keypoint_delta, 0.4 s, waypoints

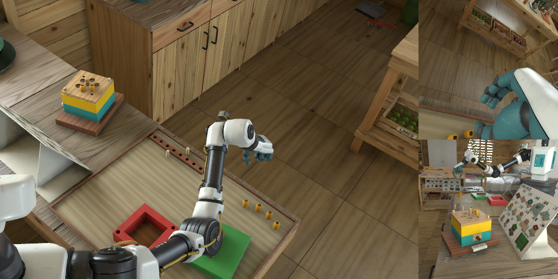R 249 1059 933, 0 100 0, 83 0 56, 28, tips 15 25 124, 24 68 125, 6 68 125, -10 40 66, -22 39 59. Base. Camera 1288, 7 72 69, 100 -10 0

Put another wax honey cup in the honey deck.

R505648464502501485497501518t500495500i500505500m500505500l501501500 B500500500
